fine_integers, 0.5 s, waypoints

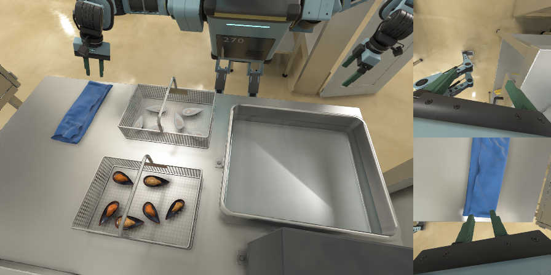R 434 -571 987, 22 -30 -93, 36 -86 36, 35. L 265 419 955, -4 -21 -98, 98 -19 0, 110. Camera 987 -37 1514, -52 -9 -85, -15 99 -1
43356,-57139,98661,27253,5724,2280,3456,26535,41887,95540,23052,19041,-2469,11000

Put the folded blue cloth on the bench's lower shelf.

44435,-57354,99721,28297,573,2029,3852,26505,41896,95543,23051,19039,-2469,11000
